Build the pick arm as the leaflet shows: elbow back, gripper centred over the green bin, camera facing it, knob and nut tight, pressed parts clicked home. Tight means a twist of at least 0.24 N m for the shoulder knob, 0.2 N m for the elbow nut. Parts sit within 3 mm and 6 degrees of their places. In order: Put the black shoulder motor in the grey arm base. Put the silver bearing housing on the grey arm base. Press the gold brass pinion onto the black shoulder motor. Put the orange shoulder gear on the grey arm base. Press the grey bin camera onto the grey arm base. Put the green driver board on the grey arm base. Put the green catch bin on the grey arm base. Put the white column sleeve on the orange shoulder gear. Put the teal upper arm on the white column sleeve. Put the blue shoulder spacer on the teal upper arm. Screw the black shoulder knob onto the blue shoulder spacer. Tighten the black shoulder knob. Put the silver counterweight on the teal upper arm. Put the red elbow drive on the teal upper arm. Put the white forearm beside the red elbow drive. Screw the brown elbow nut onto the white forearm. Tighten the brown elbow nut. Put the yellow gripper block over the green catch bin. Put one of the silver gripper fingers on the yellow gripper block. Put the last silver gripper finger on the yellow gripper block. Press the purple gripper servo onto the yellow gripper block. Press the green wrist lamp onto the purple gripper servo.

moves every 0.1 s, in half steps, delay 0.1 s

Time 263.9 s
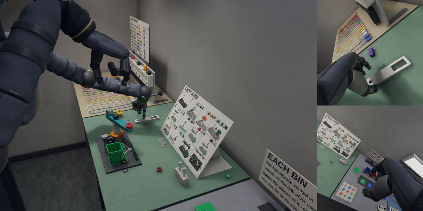C528 R473560390500600500593500537023t514521624i515574625m506543574r490540566l479539559e429564324 L478685569500600500538500408029t515484625i515423625m506456574r490460566l478461560e409621549

hold
Li500498500m500500501
Lt500506501i501491502m499499512
Lt500516501i504482501m499487534
Lt500524499i506477499m498456547
Lt500522498m500442538
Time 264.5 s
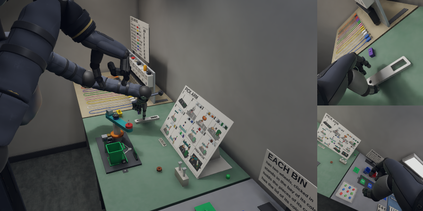C528 R473560390500600500593500537023t514521624i515574625m506543574r490540566l479539559e429564324 L478685569500600500538500408049t515494626i517409627m505452598r490460566l478461560e409621549

Li505489498m501456517
Lm502475502
Lm501490499
Li501499500
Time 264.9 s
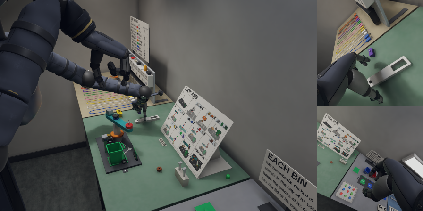C528 R473560390500600500593500537023t514521624i515574625m506543574r490540566l479539559e429564324 L478685569500600500538500408096t515512623i523395625m506398625r490460566l478461560e409621549

Lt500492501i501509501m500511500
Lt500489501i501512501
Lt500485501i500513500m500512500
Lt500487500i500510499m500512500
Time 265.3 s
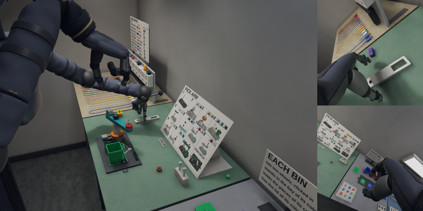C528 R473560390500600500593500537023t514521624i515574625m506543574r490540566l479539559e429564324 L478685569500600500538500408079t515501624i524407626m506407625r490460566l478461560e409621549

Lt500487500i500511500m500512500
Lt500495500i500503500m500502500
Lt501480499i499510500m500508499r500500498l501499498
Lt500499500i500501500m500501500r501500500l501500500
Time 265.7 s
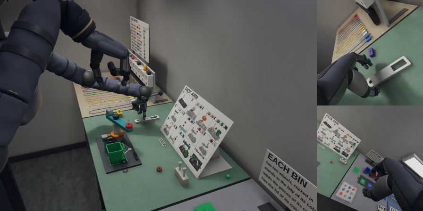C528 R473560390500600500593500537023t514521624i515574625m506543574r490540566l479539559e429564324 L478685569500600500538500408060t515491624i524415625m506415625r490460566l478461560e409621549

Lt501483498i499509499m500511498r500500499l500500499
Lt499505500i501500500m500501500r500500501l500500501
L500512500500498500500
L502532500
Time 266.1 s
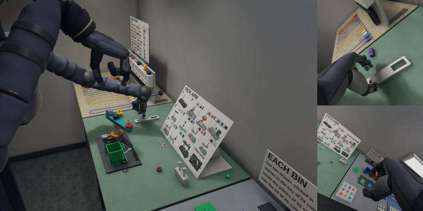C528 R473560390500600500593500537023t514521624i515574625m506543574r490540566l479539559e429564324 L478686569500600500539500408047t515483624i524421625m506421625r490460566l479461559e409621548

L502542500i500499500
L500544500
L498532499
L498514499
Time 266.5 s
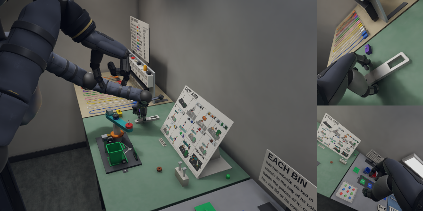C528 R473560390500600500593500537023t514521624i515574625m506543574r490540566l479539559e429564324 L478695569499600500539500408051t515486624i524420625m506420625r490460566l479461559e411623544

hold
L498502500
hold
Lt500491500i500508500m500508500
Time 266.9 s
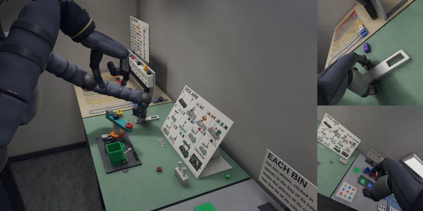C528 R473560390500600500593500537023t514521624i515574625m506543574r490540566l479539559e429564324 L478695569500600500539500408051t515487624i524420625m506420625r490460566l479461559e411623544

Lt500488500i500512500m500511500
Lt500488500i500512500m500511500
Lt500489500i500511500m500510500
Lt500491500i500505500m500504500
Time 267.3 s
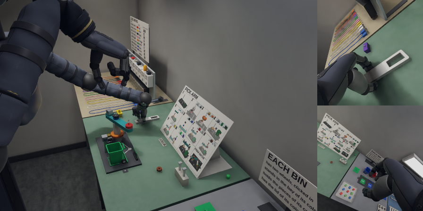C528 R473560390500600500593500537023t514521624i515574625m506543574r490540566l479539559e429564324 L478695568500600500539500408030t515477625i524432625m506432625r490460566l479461559e411623544

Lt500501500i500499500
Lt502483495i499507497m500506497r500500499l500500499
L499488502t503468488i498516495m499514494r500500497l500500497
L498460500t505458481i497521492m499519491l501500497e491488525
L498432492500506500500t505458481i497522492m499520491r500500497
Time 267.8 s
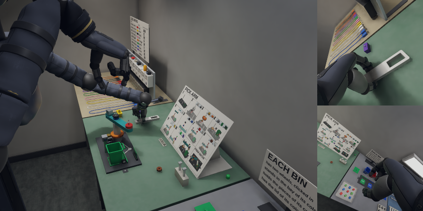C528 R474560390500600500593500537023t514521624i515574625m506543574r490540566l479539559e429564324 L478691569500600500539500408026t515474624i524433625m506433625r490460564l479461557e410622547

L497412480500518500500t505458480i496524491m500522490r500500497l501499498
L495416468500528500500l500500498
L493434461500534500500t505462483i497522492m499520491r500500497l500500498
L492454459500538502500t504465486i498519494m497518493r500500497l500500498
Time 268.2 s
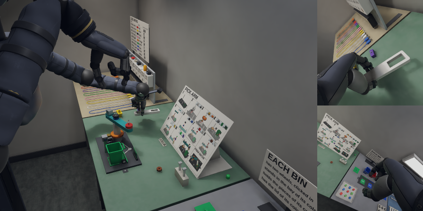C528 R473560390500600500593500537023t514521624i515574625m506543574r490540566l479539559e429564324 L477676564501600500524500403025t515474624i523434625m509434625r490460561l479460555e403620555

L495466460500538502500t504468488i498517495m497516494l500499498
L496472464498538500500t503471489i497516495m498515494r500499497l500499498
L494474465498538500500t503473491i498515496m498514495l500499498e481484525
L491474463500538500500t503475492i498514496m499513495
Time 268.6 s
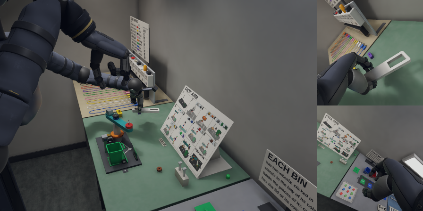C528 R473560390500600500593500537023t514521624i515574625m506543574r490540566l479539559e429564324 L476668555500600500495500400026t515474624i524434625m507433625r490459558l479459552e399618560

L491474463500538500500t503477493r500499499l500499499
L490476459498538500500t503477493i498513496m500512496
L492476457498538500500t503478493m499511496r499498499
L494474458500538500500t502476493m499512496
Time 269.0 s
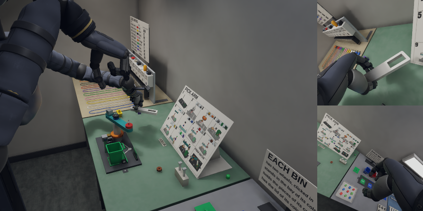C528 R473560390500600500593500537023t514521624i515574625m506543574r490540566l479539559e429564324 L474663546500600500467500406026t515475624i524434626m507434625r490458556l478458551e395615564

L494474458500538500500t502474492i498514496m499512495
L495476460500538500500t503471490i498516495m499514494
L495476460500538500500t503470489
L493476461498538500500
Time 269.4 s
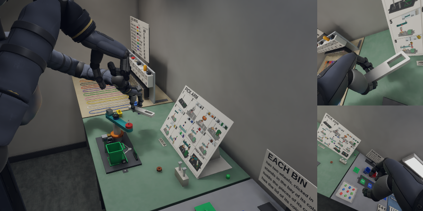C528 R473560390500600500593500537023t514521624i515574625m506543574r490540566l479539559e429564324 L472657537500600501441501420026t515475624i523434625m506434625r490457556l478458551e393613567

L492476459498538500500e495482514
L492478459500536500500t503470489e497482513
L493476461500536500500
L492476459500538500500t503470490
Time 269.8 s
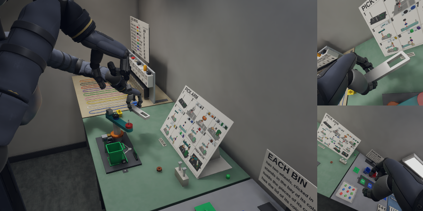C528 R473560390500600500593500537023t514521624i515574625m506543574r490540566l479539559e429564324 L471652528500600501420500439026t515475624i523434626m506434625r490457556l478458551e392610569

L494474458500538500500t503471490i498515495
L495474460500538500500t503472491
L493476461498538500500t503473491i499514496m500513495
L491478461498538500500t502474491m500512495
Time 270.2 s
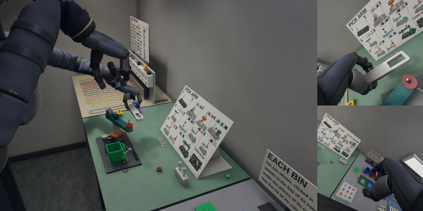C528 R473560390500600500593500537023t514521624i515574625m506543574r490540566l479539559e429564324 L469647519500600501406501465026t515475624i523434625m506434625r490457556l478458551e392607571

L490474459500538500500t502474492i499513496
L490474459500538500500t502475492
L491478461500538500500
L491478463500538500500
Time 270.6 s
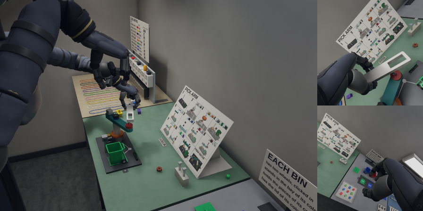C528 R473560390500600500593500537023t514521624i515574625m506543574r490540566l479539559e429564324 L467641510500600501400500494026t515475624i524434626m507434625r490457556l478458551e393605572

L489478462498538500500
L491482461498538500500t503474492e509484504
L491488461500536500500
L491502461500536500500
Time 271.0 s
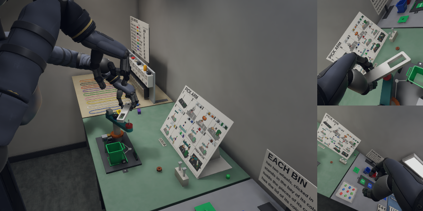C528 R473560390500600500593500537023t514521624i515574625m506543574r490540566l479539559e429564324 L465637502500600501403500523026t515475624i524434626m507434625r490457556l478458551e395602572

L493518461498536500500
L495532468498530500500
L495544481500518500500
L498540490500508500500
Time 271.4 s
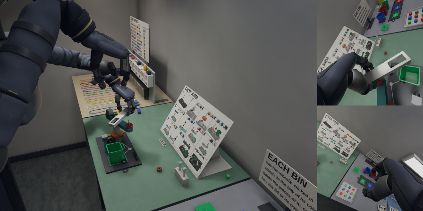C528 R473560390500600500593500537023t514521624i515574625m506543574r490540566l479539559e429564324 L464642494501600501411500545026t515475624i524434625m507434625r490457556l478458551e396604571

L499520496
hold
hold
L500500500
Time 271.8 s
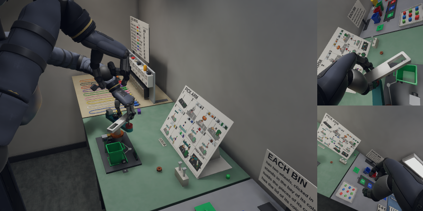C528 R473560390500600500593500537023t514521624i515574625m506543574r490540566l479539559e429564324 L463646493501600501412500547026t515475624i524434625m507434625r490457556l478458551e395606570

L500504502496500501500
L500508502494500501500
L500510500494500499500
L502512500494500499500
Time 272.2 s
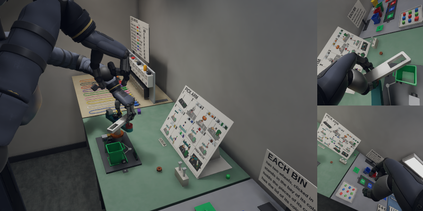C528 R473560390500600500593500537023t514521624i515574625m506543574r490540566l479539559e429564324 L463648493500600498412501547026t515475624i524434625m507434625r490457556l478458551e394606571

L502512500
L501510498498500500500
L500510498
L500510500
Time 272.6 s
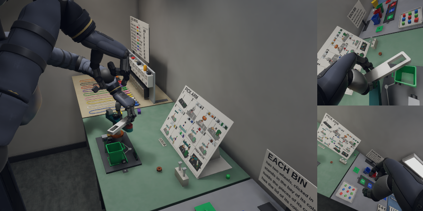C528 R473560390500600500593500537023t514521624i515574625m506543574r490540566l479539559e429564324 L464650493500600495412502547026t515475624i524434625m507434625r490457556l478458551e393607570

L500510500
L500510498
L500510498
L500510500
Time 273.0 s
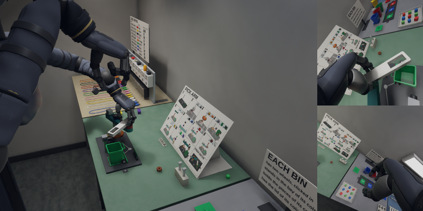C528 R473560390500600500593500537023t514521624i515574625m506543574r490540566l479539559e429564324 L464653493500600495412502547026t515475624i524434625m507434625r490457556l478458551e393608570

L500510500
L498510500
L498510500
L500510500
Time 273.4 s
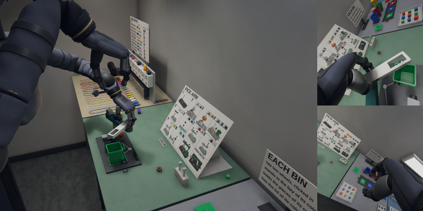C528 R473560390500600500593500537023t514521624i515574625m506543574r490540566l479539559e429564324 L464655493500600496412502547026t515475624i524434625m507434625r490457556l478458551e392609570

L500510500
L500510500
L500510500t504472491i498514496m499513495
L500508500
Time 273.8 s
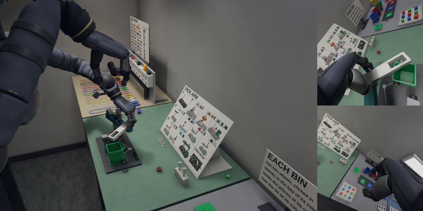C528 R473560390500600500593500537023t514521624i515574625m506543574r490540566l479539559e429564324 L464657493500600495412502547026t515475624i524434625m507434625r490457556l478458551e392610569

L500500500t504471490i498515495
L500498500m499514495
hold
hold
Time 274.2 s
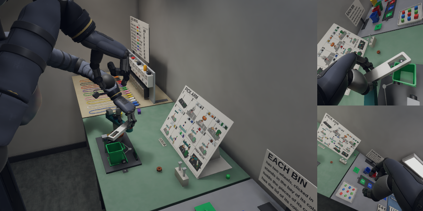C528 R473560390500600500593500537023t514521624i515574625m506543574r490540566l479539559e429564324 L464656493500600496412502547026t515475624i525435625m507434625r490457556l478458551e392610569

hold
hold
hold
Lt503478494i498511497m499510496
Lt501492499i499504499m500504499
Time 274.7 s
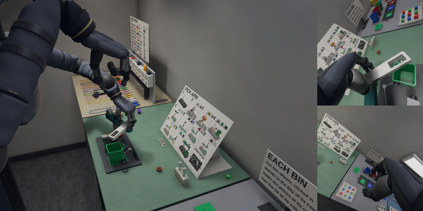C528 R473560390500600500593500537023t514521624i515574625m506543574r490540566l479539559e429564324 L464656493500600496412502547026t515476624i525434625m507434625r490457556l478458551e392610569

Lt500501500i500499500m500499500
Lt500502500i500498500m500498500
Lt500503500i500497500m500497500
Lt500503500i500496500m500496500
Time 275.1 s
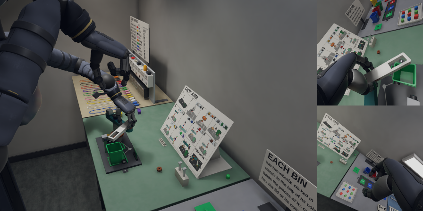C528 R473560390500600500593500537023t514521624i515574625m506543574r490540566l479539559e429564324 L464656493500600496412502547031t515478625i525432626m507432625r490457556l478458551e392610569

Lt500510500i500488500m500489500r500500503l501502502
Lt500507500r500501504l501503503
Li499493500r500502507l501502506
Lr500501504l500501503
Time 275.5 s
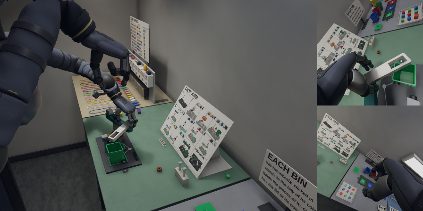C528 R473560390500600500593500537023t514521624i515574625m506543574r490540566l479539559e429564324 L464656493500600496412502547050t515486625i524421626m507421625r490459560l479461554e392610569

Lr500499504l500500502
Lr500500502l500500502
L500496500r500500502
L500474502t500499500m499500500
L504452499500498500500r500501501l501500502
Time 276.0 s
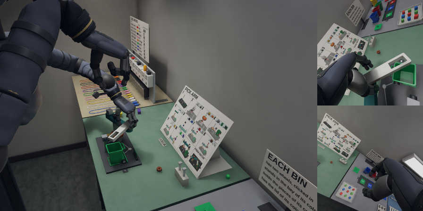C528 R473560390500600500593500537023t514521624i515574625m506543574r490540566l479539559e429564324 L464655493500600496412502547050t515486625i524421626m507421625r490459564l478461558e392609570

L529452477500486500500r500501501
L560464451502476500500
L579484436502468501500r500500501
L587500432502464501500
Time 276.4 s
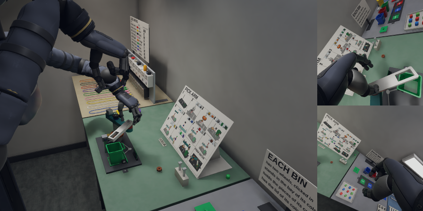C528 R473559390500600500593500537023t514521624i515574625m506543574r490540566l479539559e429564324 L473646486501600496407502536050t515486625i524421626m506421625r490460565l479461559e406612559

L589510432504464501500
L587516434504466499500
L580534440504468499500e559510404
L572556448502472500500e542512410
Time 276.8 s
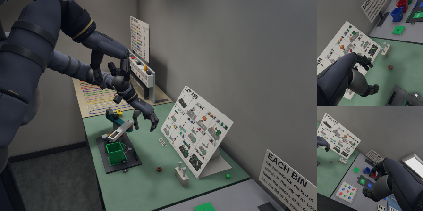C528 R473560390500600500593500537023t514521624i515574625m506543574r490540566l479539559e429564324 L492649471500600498400500510050t515486625i524421626m506421625r490459566l479461560e422616537

L555580462501478498500e521520425
L537598475501482498500
L523608486501488498500
L515608492501494498500
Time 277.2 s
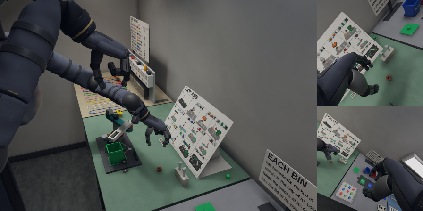C528 R473560390500600500593500537023t514521624i515574625m506543574r490540566l479539559e429564324 L503670463500600500400500493050t515486625i524421626m506421625r490459566l479461560e425621523

L505592497
L500568498500498500500
L498538500
hold
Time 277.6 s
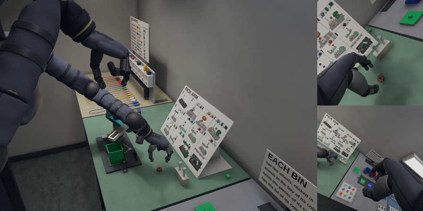C528 R473560390500600500593500537023t514521624i515574625m506543574r490540566l479539559e429564324 L504684463499600500400499491050t515486625i524421626m506421625r490459566l479461560e422625517

hold
hold
Lt500501500i500498500
Lt500506501i498492501m500509497
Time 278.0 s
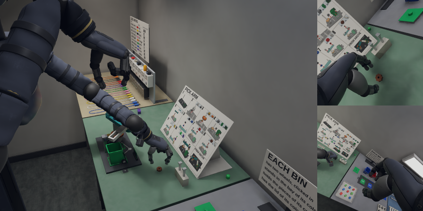C528 R473560390500600500593500537023t514521624i515574625m506543574r490540566l479539559e429564324 L504685463500600500400500491050t515486625i524421626m506421625r490459566l479461560e422625517

Lt500516501i495483501m499526480
Lt500522499i494478498m500533462
Lt500520498i494482497m500525457
Li496490497m501510469
